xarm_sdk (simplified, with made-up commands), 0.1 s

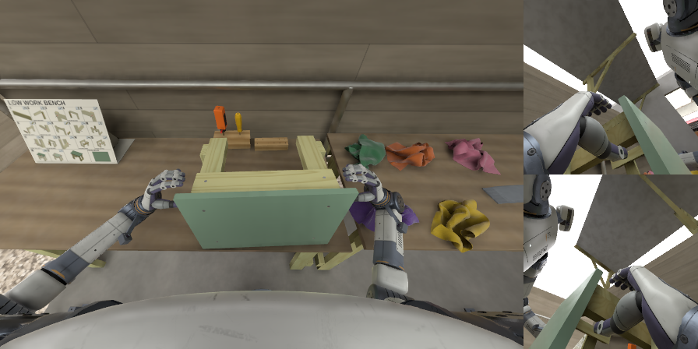R 407 -239 247, -4 100 0, 12 0 99, 81, tips 15 -1 124, 21 95 126, 4 95 125, -13 95 122, -27 96 107. L 388 219 249, 4 -100 0, -12 0 -99, 81, tips 15 1 125, 21 -95 125, 4 -95 125, -12 -96 122, -28 -96 107. Base. Head 0 52. Camera 125 0 674, 62 0 -79, 0 -100 0
right.set_servo_cartesian([407.4, -239.4, 246.8, 89.9, -6.7, -177.8])
right.set_gripper_position(714)
right.move_thumb(15.2, -0.7, 124.4)
right.move_index(20.5, 94.8, 125.7)
right.move_middle(4.2, 94.9, 125.1)
right.move_ring(-12.5, 95.4, 121.7)
right.move_little(-27.2, 95.8, 106.6)
left.set_servo_cartesian([387.6, 219.0, 248.9, -90.3, -6.9, -177.8])
left.set_gripper_position(713)
left.move_thumb(15.0, 0.6, 124.7)
left.move_index(20.5, -95.1, 125.1)
left.move_middle(4.1, -94.8, 125.2)
left.move_ring(-12.3, -95.6, 121.5)
left.move_little(-27.9, -96.0, 106.6)
base.move(0.0, 0.0, 0.0)
head.move(0.0, 52.0)

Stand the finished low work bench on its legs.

right.set_servo_cartesian([406.2, -215.4, 248.1, 89.9, -6.7, -177.9])
right.set_gripper_position(721)
right.move_thumb(15.4, -1.0, 124.4)
right.move_index(20.5, 94.6, 125.7)
right.move_middle(4.2, 95.1, 125.1)
right.move_ring(-12.6, 94.9, 121.7)
right.move_little(-27.3, 96.3, 106.4)
left.set_servo_cartesian([388.7, 195.0, 248.9, -90.3, -6.9, -177.8])
left.set_gripper_position(710)
left.move_thumb(15.1, 0.8, 124.7)
left.move_middle(4.1, -94.9, 125.6)
left.move_ring(-12.4, -95.0, 121.5)
left.move_little(-28.0, -96.1, 106.6)
base.move(0.0, 0.2, 0.0)
head.move(-0.2, 52.0)
